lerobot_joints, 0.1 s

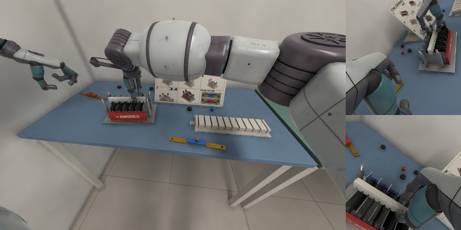R joints 135 -7 -90 87 68 -77 73, 650 388 111, -8 0 -100, 91 42 -7, 9, tips 22 42 153, 30 72 154, 6 71 155. L joints 1 74 64 99 98 -87 -27, 531 693 164, 1 0 -100, -91 42 -1, 25, tips 24 -27 133, 25 -90 135, 9 -55 93. Torso joints 280. Camera 256 31 418, 71 28 -65, 37 -93 0
{"right_j1.pos": 134.5, "right_j2.pos": -6.5, "right_j3.pos": -89.6, "right_j4.pos": 87.2, "right_j5.pos": 67.7, "right_j6.pos": -77.3, "right_j7.pos": 73.2, "right_grip.pos": 8, "right_thumb_x.pos": 21.6, "right_thumb_y.pos": 41.9, "right_thumb_z.pos": 153.4, "right_index_x.pos": 29.6, "right_index_y.pos": 71.6, "right_index_z.pos": 154.5, "right_middle_x.pos": 5.8, "right_middle_y.pos": 71.0, "right_middle_z.pos": 154.5, "left_j1.pos": 1.3, "left_j2.pos": 73.8, "left_j3.pos": 64.3, "left_j4.pos": 98.6, "left_j5.pos": 98.2, "left_j6.pos": -86.7, "left_j7.pos": -27.3, "left_grip.pos": 21, "left_thumb_x.pos": 24.3, "left_thumb_y.pos": -26.6, "left_thumb_z.pos": 133.3, "left_index_x.pos": 24.9, "left_index_y.pos": -89.6, "left_index_z.pos": 135.5, "left_middle_x.pos": 8.7, "left_middle_y.pos": -54.8, "left_middle_z.pos": 92.6, "t1.pos": 280.2}

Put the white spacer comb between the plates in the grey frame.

{"right_j1.pos": 134.3, "right_j2.pos": -6.5, "right_j3.pos": -89.7, "right_j4.pos": 87.2, "right_j5.pos": 67.5, "right_j6.pos": -77.2, "right_j7.pos": 73.3, "right_grip.pos": 0, "right_thumb_x.pos": 21.9, "right_thumb_y.pos": 57.9, "right_thumb_z.pos": 148.4, "right_index_x.pos": 29.6, "right_index_y.pos": 61.3, "right_index_z.pos": 150.6, "right_middle_x.pos": 5.9, "right_middle_y.pos": 65.2, "right_middle_z.pos": 152.1, "left_j1.pos": 1.3, "left_j2.pos": 73.8, "left_j3.pos": 64.3, "left_j4.pos": 98.6, "left_j5.pos": 98.2, "left_j6.pos": -86.7, "left_j7.pos": -27.3, "left_grip.pos": 21, "left_thumb_x.pos": 24.4, "left_thumb_y.pos": -27.0, "left_thumb_z.pos": 133.6, "left_index_x.pos": 24.9, "left_index_y.pos": -89.6, "left_index_z.pos": 135.5, "left_middle_x.pos": 8.7, "left_middle_y.pos": -54.8, "left_middle_z.pos": 92.7, "t1.pos": 280.2}
